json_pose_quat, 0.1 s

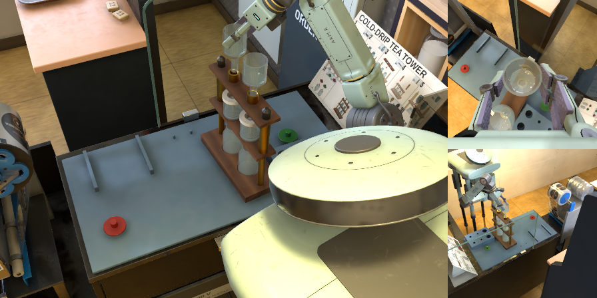R 690 -161 428, 53 27 -81, 45 -89 0, 57. Base. Camera -127 382 1111, 57 -35 -74, -53 -85 0
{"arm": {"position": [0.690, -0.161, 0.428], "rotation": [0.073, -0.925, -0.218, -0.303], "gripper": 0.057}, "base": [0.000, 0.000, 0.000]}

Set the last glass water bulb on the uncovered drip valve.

{"arm": {"position": [0.690, -0.162, 0.424], "gripper": 0.047}, "base": [0.000, 0.000, -0.001]}
